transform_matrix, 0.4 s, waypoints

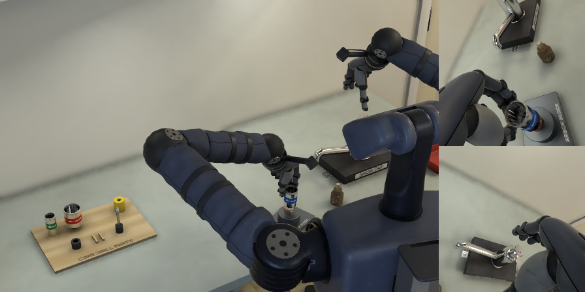R 642 -160 1170, 0 0 -100, 100 0 0, 96, tips 15 -12 123, 21 106 124, 4 106 125, -13 107 122, -28 104 102. L 542 51 966, 1 -1 -100, -79 61 -1, 12, tips 5 -35 121, 23 -66 125, 7 -58 122, -10 -42 56, -22 -42 51. Camera -917 562 2101, 82 -19 -54, -23 -97 -1
right matrix: 0.000 1.000 -0.003 0.642 1.000 0.000 -0.001 -0.160 -0.001 -0.003 -1.000 1.170; gripper: 0.096; thumb: 0.015 -0.012 0.123; index: 0.021 0.106 0.124; middle: 0.004 0.106 0.125; ring: -0.013 0.107 0.122; little: -0.028 0.104 0.102
left matrix: -0.607 -0.795 0.006 0.542 -0.795 0.607 -0.015 0.051 0.008 -0.013 -1.000 0.966; gripper: 0.012; thumb: 0.005 -0.035 0.121; index: 0.023 -0.066 0.125; middle: 0.007 -0.058 0.122; ring: -0.010 -0.042 0.056; little: -0.022 -0.042 0.051

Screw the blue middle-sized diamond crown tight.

right matrix: 0.001 1.000 0.000 0.640 1.000 -0.001 0.000 -0.160 0.000 0.000 -1.000 1.171
left matrix: -0.547 -0.837 0.005 0.537 -0.837 0.547 -0.017 0.048 0.011 -0.014 -1.000 0.966; gripper: 0.001; thumb: 0.017 -0.057 0.114; index: 0.021 -0.049 0.121; middle: 0.006 -0.051 0.120; ring: -0.011 -0.042 0.056
